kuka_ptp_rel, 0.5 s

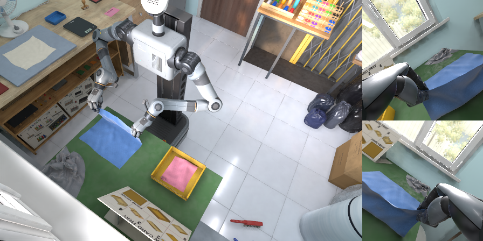R joints -4 61 -40 136 -9 -52 71, 468 -161 109, 30 13 -95, 95 10 31, 0, tips 16 34 124, 24 49 124, 6 47 124, -13 42 60. L joints -7 46 -39 135 -13 -58 61, 465 133 111, 31 -13 -94, -95 7 -32, 0, tips 16 -35 124, 24 -48 124, 6 -46 124, -13 -42 60. Torso joints 657. Base. Camera 894 627 1274, -48 -24 -84, -55 83 8

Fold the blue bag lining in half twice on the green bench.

R: PTP_REL {A1 25.20, A2 -1.08, A3 0.82, A4 -10.13, A5 41.56, A6 -13.91, A7 -10.01}
R: GRIP(0.2)
R: SET_thumb({thumb_x 0.9, thumb_y 5.8, thumb_z -3.0})
R: SET_index({index_x 0.0, index_y -3.6, index_z -1.9})
R: SET_middle({middle_x 0.0, middle_y -1.5, middle_z -1.1})
R: SET_ring({ring_x -0.1, ring_y 1.0, ring_z -2.0})
L: PTP_REL {A1 22.23, A2 -3.09, A3 6.40, A4 -10.48, A5 35.31, A6 -18.09, A7 -6.49}
L: SET_thumb({thumb_x 0.0, thumb_y -5.4, thumb_z -3.3})
L: SET_index({index_x 0.0, index_y 2.2, index_z -1.0})
L: SET_middle({middle_x 0.0, middle_y 2.0, middle_z -0.9})
L: SET_ring({ring_x 0.0, ring_y -1.0, ring_z -2.2})
